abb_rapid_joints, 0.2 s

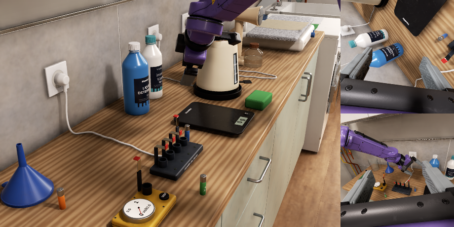R joints 139 45 80 127 64 11 61, 376 92 450, 33 94 -7, 94 -33 4, 94. L joints 165 10 -21 109 64 -25 2, 587 388 225, 71 -9 -69, -63 34 -70, 94. Torso joints 743. Camera -328 744 528, 86 -29 -41, -32 -95 -1
T_ROB_R: MoveAbsJ [139.1,44.5,79.6,127.1,63.7,10.9,61.1], vmax, fine, tool0;
T_ROB_R: g_MoveTo 94.0;
T_ROB_L: MoveAbsJ [165.0,9.9,-20.9,109.0,63.7,-25.4,2.2], vmax, fine, tool0;
T_ROB_L: g_MoveTo 94.0;
Set_torso [743.1];

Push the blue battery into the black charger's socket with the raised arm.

T_ROB_L: MoveAbsJ [163.2,17.2,-8.9,110.6,71.3,0.1,11.8], vmax, fine, tool0;
